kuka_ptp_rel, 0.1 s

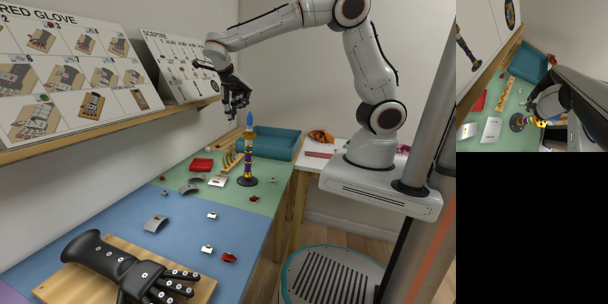R joints -29 22 87 -66 109 88, 584 157 1077, 0 3 -100, 3 -100 -3, 0, tips 21 55 176, 23 78 178, 9 65 89, -15 61 79, -31 60 72. Torso joints 534. Base. Camera 46 914 1281, 55 -75 -37, -81 -59 0

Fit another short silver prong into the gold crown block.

PTP_REL {A1 -0.24, A2 2.30, A3 -3.73, A4 -1.71, A5 7.52, A6 1.55}
